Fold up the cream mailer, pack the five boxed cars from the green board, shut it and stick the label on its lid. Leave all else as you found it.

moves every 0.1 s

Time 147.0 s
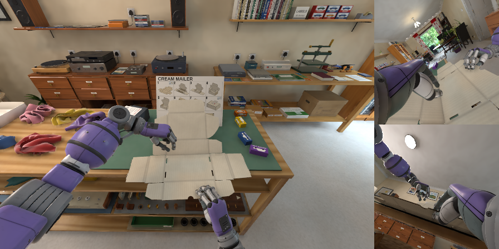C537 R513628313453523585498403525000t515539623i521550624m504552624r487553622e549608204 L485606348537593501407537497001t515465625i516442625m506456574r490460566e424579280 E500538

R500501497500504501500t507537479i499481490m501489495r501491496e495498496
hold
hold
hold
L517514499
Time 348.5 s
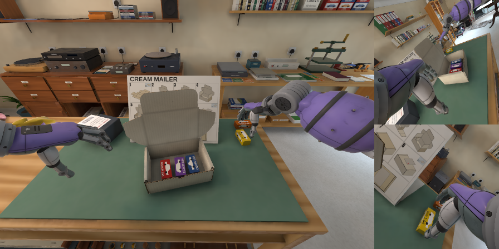C537 R562590364499600507483493598083t515497624i521596625m504596626r487597621e607550273 L441571307518597516429525434084t515503624i521404625m504404625r488404622e376529221 E500538

hold
R498510502500502500500t500497500i500504500m500503500r500503500
R497520503500503500500t500494500i500506500m500506500r500506500
R497527503
R499528501
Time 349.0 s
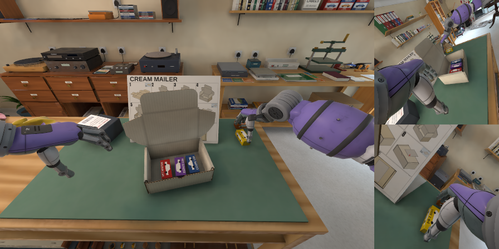C537 R561599365499600507486493599095t515492624i521602625m504602626r487602622e606553274 L441571307518597516429524434084t515503624i521404625m504404625r488404622e376529221 E500538

R500525500
R500518500
R500510500
hold
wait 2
Rt500507500i500494500m500495500r501494500
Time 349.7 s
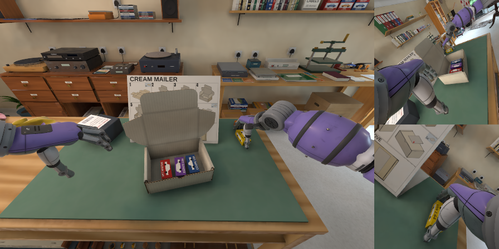C537 R561605365499600507486493599095t515491624i521602625m504602626r487603622e605557273 L441571307518597516429524434084t515503624i521404625m504404625r488404622e376529221 E500538

Rt500512500i500488500m500490500r501489500
Rt500512500i500489500m500489500r500488500
Ri500495500m500494500r500495500
Rt500511501i499495501m500497500r500495500
Rt501528498i499485500m500493499
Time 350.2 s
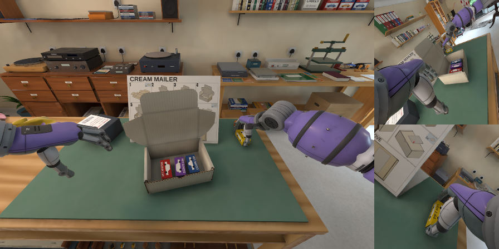C537 R561605365499600507486493599071t516504625i521590626m504591626r488590622e605557273 L441571307518597516429524434084t515503624i521404625m504404625r488404622e376529221 E500538

Rt502544492i499475498m500488498r500493500
Rt503546490i500473497m500487498r500493500
Rt503547489i500472496m501486498r501492500
Rt502546489
Rt501543490i499474497
Rt501539492i499477498m500488499r500494500
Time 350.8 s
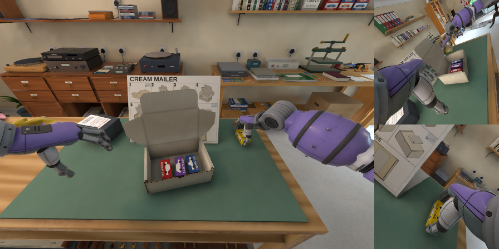C537 R562605365499600507486493599069t516506625i521589625m504590625r488590621e605556273 L441571307518597516429524434084t515503624i521404625m504404625r488404622e376529221 E500538

R500492500t500532495i499481499m500491499r500495500
R499478499t499524498i500486500m500494500r500496500
R495467491t499517499i500490500m500496500r501497500e507485499
R486461477t499512500i500493500m500497500r501498500e511483495
R478461464e512485492
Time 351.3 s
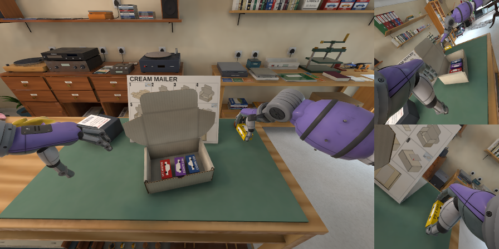C537 R558592360499600507486493599070t516504624i521589625m504590625r487590621e608551272 L441571306518597516429524434084t515503624i521404625m504404625r488404622e376529221 E500538

R473464457499499500500t499519499i500489500m500495500r500497500
R468468456t501530497i499484500m500492500r500496500
R460473456499499500500t502537495i499480499m500490500r500495500
R454482459499498500500m500490499
R448488462i500479499m500489499e481499522
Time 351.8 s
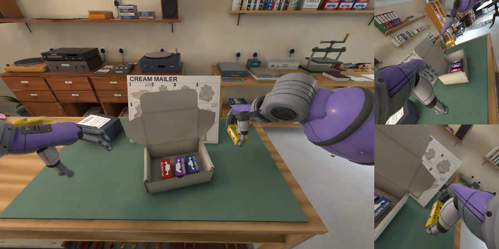C537 R539577336499600507484493598069t515505624i521589625m504590626r487589621e608547273 L441571307518597516429524434084t515503624i521404625m504404625r488404622e376529221 E500538

R446493466499498500500t501535495i500480499m500490499r501495500e472500528
R444497467t501533495i500481499e463504532
R443500470500498500500t501532496i499482499m500491499e456505533
R443502474500498500500t501531496e451505531
R444504480499498500500t501529497i499483499m500492499e447506527
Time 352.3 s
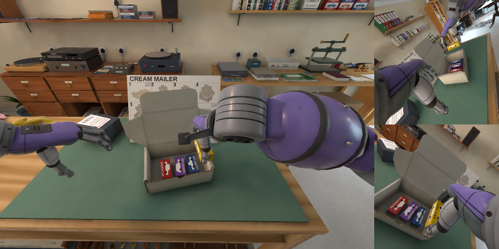C537 R509575319498600507481493598069t515505624i521589625m504590625r487589621e588549289 L441571306518597516429524434084t515503624i521404625m504404625r488404622e376529221 E500538

R445507489499498500500t501528497i500484499r501496500e447505522
R450512502500498500500t501527497e453505515
R453516514500498500500i500485499e457507510
R467514516t500526498m500493500e471505505
R486507508t500525498i499486500
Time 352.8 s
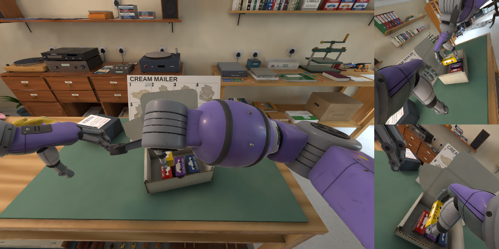C537 R483582321499600506478494597069t515504624i521589625m504589625r487589621e563552297 L441571306518597516429524434084t515503624i521404625m504404625r488404622e376529221 E500538

R498501502t500524498i499487500
Rt500523498m500494499r500497500
hold
R499506501t500524498i500486500m500493499
R497518501
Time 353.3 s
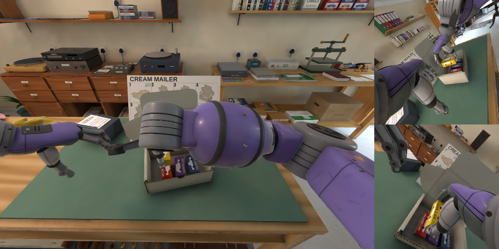C537 R482583322498600506478493597070t515505624i521589625m504590625r487589621e563553297 L441571307518597516429525434084t515503624i521404625m504404625r488404622e376529221 E500538

R497526500
R499529500
R500525500
R500518500e502506498
R500511500
